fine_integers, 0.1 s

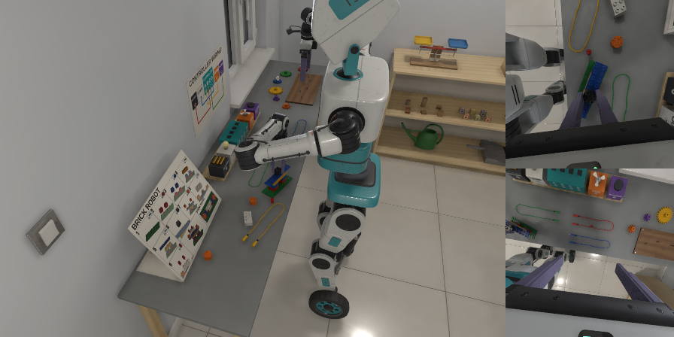R 270 -410 1096, 0 0 -100, 0 -100 0, 128. L 303 12 829, 0 0 -100, 99 12 0, 31. Base. Camera 66 1165 1897, 22 -71 -67, -96 -27 -3
26988,-40969,109562,-31402,-7,-6,12800,30301,1189,82942,-20839,-23500,6,3064,0,0,0

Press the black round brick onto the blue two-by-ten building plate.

26988,-40998,109550,-31396,-4,-6,12800,30290,1181,82907,-20850,-23498,-3,5,7,-10,-2
